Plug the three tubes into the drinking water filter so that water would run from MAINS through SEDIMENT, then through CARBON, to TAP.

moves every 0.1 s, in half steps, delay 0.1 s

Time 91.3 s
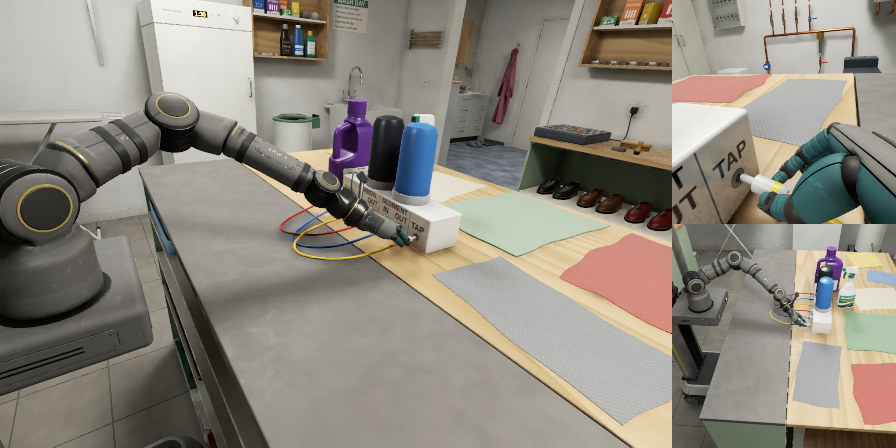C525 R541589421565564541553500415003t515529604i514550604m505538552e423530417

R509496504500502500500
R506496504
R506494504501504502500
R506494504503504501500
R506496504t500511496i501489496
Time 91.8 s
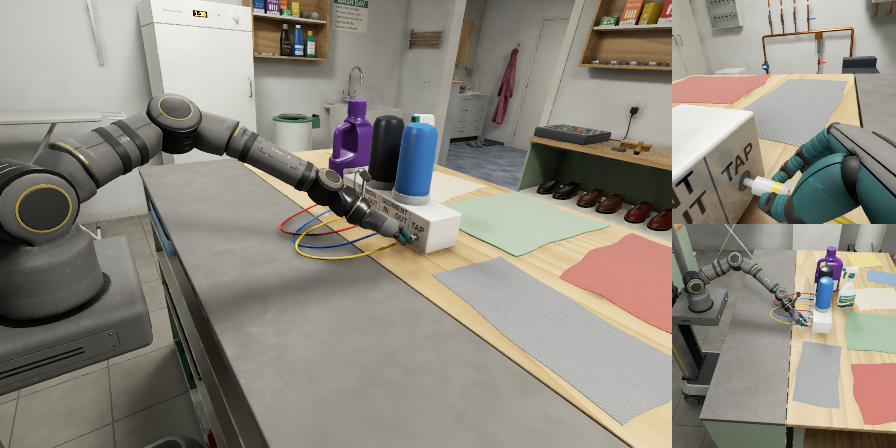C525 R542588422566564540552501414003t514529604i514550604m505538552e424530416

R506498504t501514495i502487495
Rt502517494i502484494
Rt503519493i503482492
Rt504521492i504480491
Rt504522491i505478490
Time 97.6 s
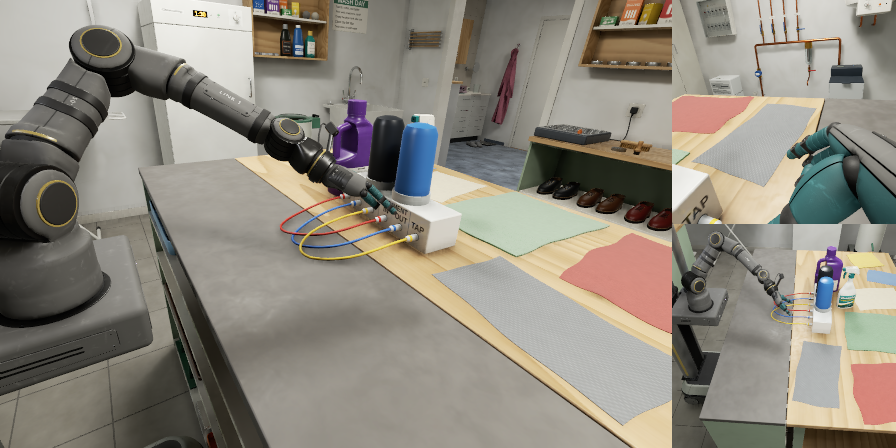C525 R522562410566564540551501414060t512490603i513589604m505537562e403505410

done
